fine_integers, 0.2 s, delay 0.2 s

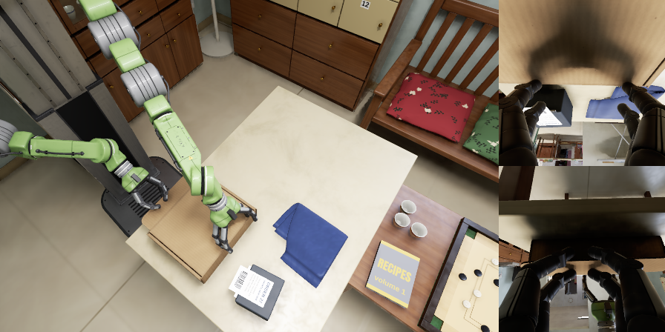R 432 -22 68, 77 10 -63, -12 99 1, 17, tips 18 -17 147, 18 16 146, -18 16 146, -18 -17 146. L 721 84 98, 43 4 -90, -10 100 0, 113, tips 18 64 147, 18 -65 146, -18 -64 147, -18 64 147. Base. Camera 960 -90 995, -36 36 -86, 73 68 -2
43211,-2156,6776,-1235,22466,777,1685,1811,-1658,14658,1842,1627,14648,-1842,1609,14638,-1842,-1655,14607,72131,8384,9765,-1352,26952,279,11317,1823,6440,14667,1842,-6477,14638,-1842,-6368,14713,-1842,6429,14710,0,0,0

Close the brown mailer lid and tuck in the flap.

43677,-2158,5432,-1097,21161,586,1698,1807,-1656,14657,1842,1598,14652,-1842,1704,14640,-1842,-1805,14732,71893,8456,8942,-1329,27005,304,9830,1863,6053,14762,1842,-6176,14837,-1842,-6398,14706,-1842,6460,14703,23,6,0
